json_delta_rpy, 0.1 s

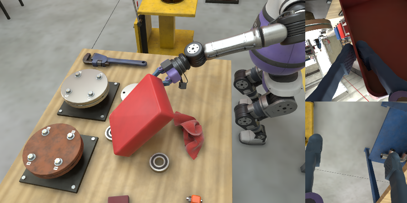R 445 6 200, 0 0 -100, 0 100 0, 100. L 632 698 175, 77 53 -37, -54 84 6, 2. Camera 455 1271 809, 17 -62 -77, -98 -20 -6

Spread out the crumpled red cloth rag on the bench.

{"left": {"position": {"x": -11.0, "y": -5.8, "z": -0.2}, "rotation": {"roll": 0.1, "pitch": -0.5, "yaw": 0.0}, "grip": 0.00}}
